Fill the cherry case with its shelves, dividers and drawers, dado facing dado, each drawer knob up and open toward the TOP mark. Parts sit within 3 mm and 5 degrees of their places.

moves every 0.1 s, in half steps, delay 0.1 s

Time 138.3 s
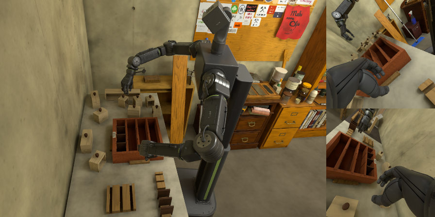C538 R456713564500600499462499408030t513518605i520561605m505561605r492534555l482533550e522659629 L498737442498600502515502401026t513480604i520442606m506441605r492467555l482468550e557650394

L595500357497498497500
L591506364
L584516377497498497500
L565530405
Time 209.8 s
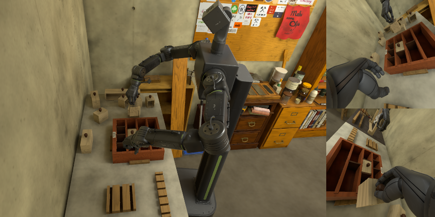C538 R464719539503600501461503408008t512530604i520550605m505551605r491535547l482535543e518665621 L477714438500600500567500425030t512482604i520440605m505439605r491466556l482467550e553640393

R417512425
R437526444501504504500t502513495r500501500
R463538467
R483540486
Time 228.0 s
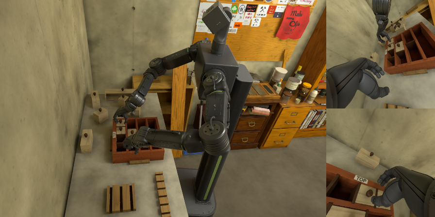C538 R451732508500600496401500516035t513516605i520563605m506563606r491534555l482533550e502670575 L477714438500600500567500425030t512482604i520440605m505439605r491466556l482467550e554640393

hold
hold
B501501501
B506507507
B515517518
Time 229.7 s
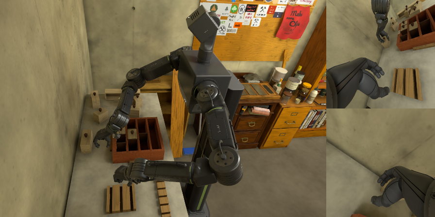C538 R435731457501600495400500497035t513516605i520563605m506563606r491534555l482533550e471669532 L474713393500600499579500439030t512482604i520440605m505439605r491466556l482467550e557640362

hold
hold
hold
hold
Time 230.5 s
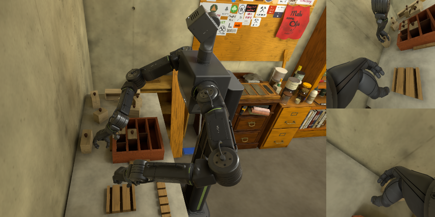C538 R434732455501600496400501497035t513516605i520563605m506563606r491534555l482533550e471669531 L473714392500600500579500439030t512482604i520440605m505439605r491466556l482467550e557640362

R475500606500496500500 L510496603500512500500
R468500635500494500500e492484617 L511496628500514500500
R462500651502494499500e496476626 L513496640500514500500
R461500654502494501500e505472626 L512498643500516500500
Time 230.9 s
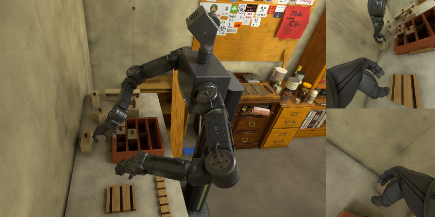C538 R431732469501600496400500495035t513516605i520563605m506563606r491534555l482533550e470668544 L474714405500600500576500435030t512482604i520440605m505439605r491466556l482467550e554642362

R460500652502494501500e514472623 L512498638500516500500
R459502654502494501500e523470618 L512500630502514499500
R459502656502494499500e530468612 L512498609502512499500
R459500661502494499500e536468606 L510498583
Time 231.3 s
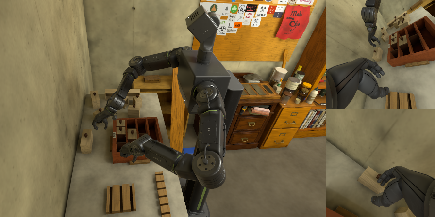C538 R424732494500600497400500491035t513516605i520563605m506563606r491534555l482533550e472664566 L476714428500600499570499428030t512482604i520440605m505439605r491466556l482467550e545648364

R460500658e537466595 L507498550501506502500
R460498658500494500500
R459500656501494502500
R461500654502494501500
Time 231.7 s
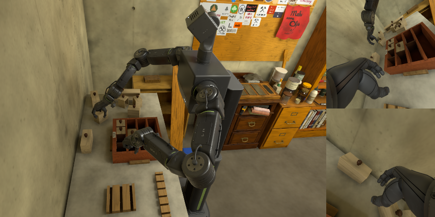C538 R416732524500600498401500487035t513516605i520563605m506563606r491534555l482533550e480657586 L477714439500600500567500426030t512482604i520440605m505439605r491466556l482467550e539652365

R462502645502496501500
R465502632502496501500e521474535
R475514597
R486522563
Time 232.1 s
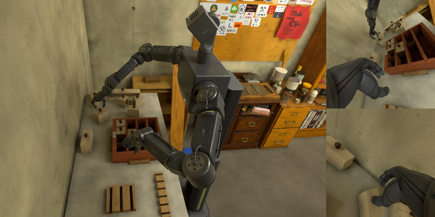C538 R410733546500600499401500485035t513516605i520563605m506563606r491534555l482533550e484654593 L477714439500600500567500426030t512482604i520440605m505439605r491466556l482467550e539652365

R494522529500498500500
hold
hold
hold
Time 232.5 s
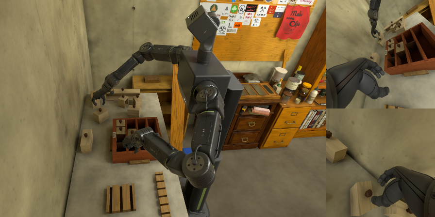C538 R408736554500600499401500483035t513516605i520563605m506563606r491534555l482533550e485653593 L477714439500600500567500426030t512482604i520440605m505439605r491466556l482467550e539652365

hold
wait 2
R503498497
hold
R503498497
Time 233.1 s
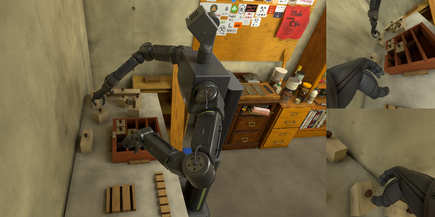C538 R408736553500600499401500483035t513516605i520563605m506563606r491534555l482533550e485653593 L477714439500600500567500426030t512482604i520440605m505439605r491466556l482467550e539652365

hold
hold
R503520497
R505540496
R505552494 L502500499
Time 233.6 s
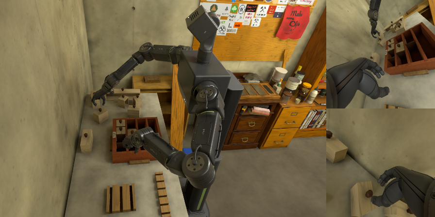C538 R408737553500600499401500483035t513516605i520563605m506563606r491534555l482533550e485654593 L477714439500600500567500426030t512482604i520440605m505439605r491466556l482467550e539652365

R505552496t500503500i500498501m500496500
R503546497t500508500i500493501m500491500
R502540501t500512499i500489500m500487499
R502526501t500511500i500488500m500494500
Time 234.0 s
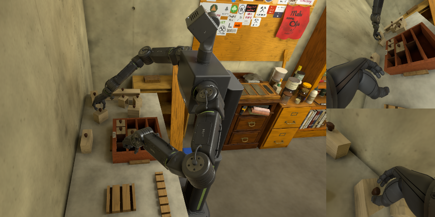C538 R408746552500600499401500483029t513519605i520561606m506559606r491534555l482533550e484659590 L477714438500600500567500426030t512482604i520440605m505439605r491466556l482467550e539652365

Rt500504500i500493500m500494500
Rt500500499i500499499m500498499
Rt500504498i500499499m500496498r500500499l500500499
Rt501510496i499496498m499495497r500500497l500500498
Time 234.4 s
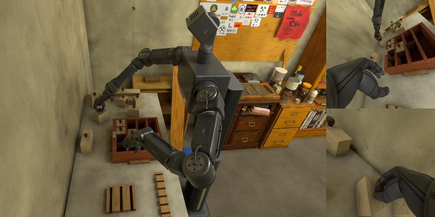C538 R408749553500600499401500483013t513526604i520551605m506551605r491534555l482533550e483661588 L477714438500600500567500426030t512482604i520440605m505439605r491466556l482467550e539652365

Rt501513496i499494498m499494498
Rl501500498
Rt501512496i499494498m500494498r500500498l501500498
Rt501513496m500493497r500500498
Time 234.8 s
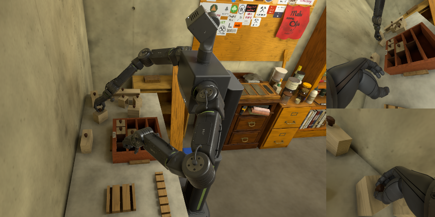C538 R408749553500600499401500483009t513528603i520550605m505550605r491534553l482533548e483661588 L477714438500600500567500426030t512482604i520440605m505439605r491466556l482467550e539652365

Ri499494498r500500498l500500498
Ri499493498r500500498l500500498
R502496499t501514495m500493497r500500498
R502484499r500501498l500501498
R502466499
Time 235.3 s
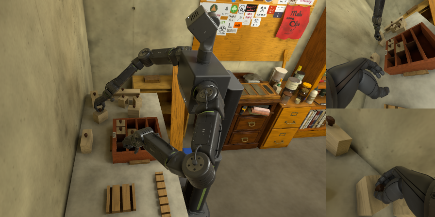C538 R408749553500600499401500483009t513528604i520550605m505549605r492534550l482533545e483661588 L477714438500600500567500426030t512482604i520440605m505439605r491466556l482467550e539652365

R504444499
R504424501i499492497m499492497r500501498l500501499
R504408499e507448529
R502400501e507444529
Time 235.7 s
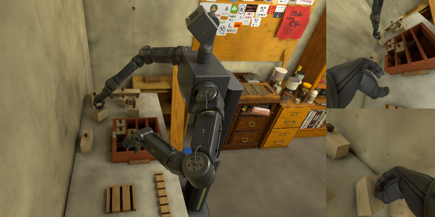C538 R408740553500600499401499484008t513528604i520549605m505549605r492535548l482534543e485655593 L477714438500600500567500426030t512482604i520440605m505439605r491466556l482467550e539652365

R502402501
R502412501
R504428499
R504444499
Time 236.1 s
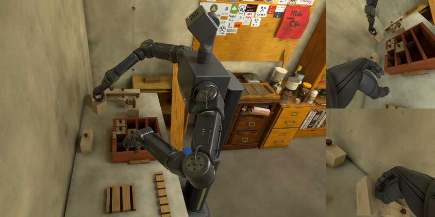C538 R408726553499600499401499484008t513528604i520549604m505549605r492536547l482535543e486649597 L477714439500600500567500426030t512482604i520440605m505439605r491466556l482467550e539652365

R502466499
R502482499
hold
hold
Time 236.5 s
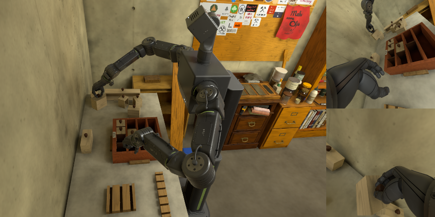C538 R408719553500600499401500483008t513528604i520549604m505549605r492536547l482535543e487646598 L477714439500600500567500426030t512482604i520440605m505439605r491466556l482467550e539652365

hold
R516498485500496500500
R531498465500490500500
R554498442500482500500
R571498422500476500500
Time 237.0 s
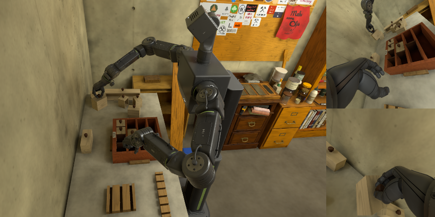C538 R411719549500600499402500480008t513528604i520549604m505549605r492536547l482535543e488646599 L477714439500600500567500426030t512482604i520440605m505439605r491466556l482467550e539652365

R586498405500470500500e499504498
R599498391500466500500e494504493
R605500385500464500500e488506487
R608500380500462500500t500514495m500493497r500501500
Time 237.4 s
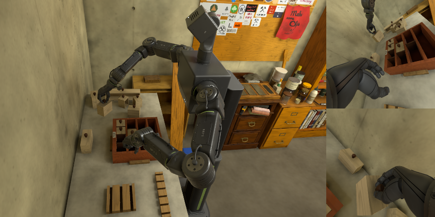C538 R425719533500600499407499464008t513528604i520549604m505549605r492536547l482535543e488647598 L477714439500600500567500426030t512482604i520440605m505439605r491466556l482467550e539652365

R608500380500462500500
R607500378500462500500
R606498380500464500500
R606498380499464498500e458524444
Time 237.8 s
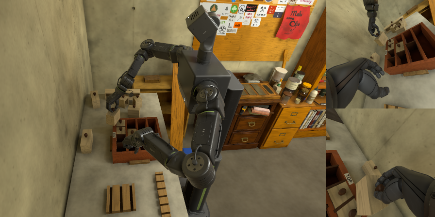C538 R440719516499600500415499447008t513529604i520549604m505549605r492536547l482535543e485649595 L477714438500600500567500426030t512482604i520440605m505439605r491466556l482467550e539652365

R605496383499462498500
R605496383500462500500
R603496390500464500500
R595500398498468501500
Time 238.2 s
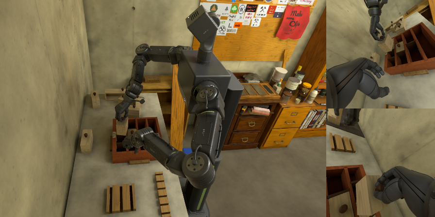C538 R457719496499600500428500430008t513529604i520549604m505549605r492536547l482535543e478654585 L477714438500600500567500426030t512482604i520440605m505439605r491466556l482467550e539652365

R578512418498474499500e472528427
R558528437498480501500e482530439
R537538464500488500500
R520540483
